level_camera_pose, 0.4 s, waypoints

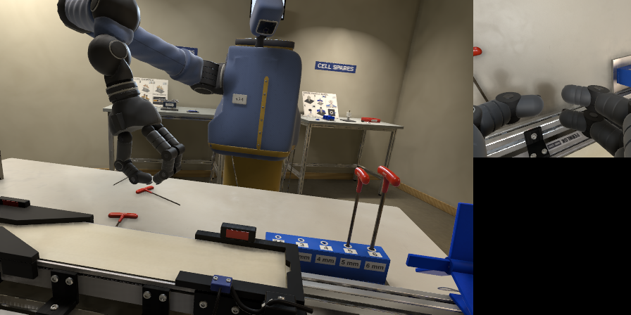R -154 213 577, 36 93 -4, 88 -35 -32, 18, tips 0 -21 159, 15 19 160, -15 19 160. Base. Camera 1087, 2 25 97, 100 -8 0
R462553394536593496588465468018t500500500i500500500m500500500 B500500500

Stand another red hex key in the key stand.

R440566400503600500600497503018
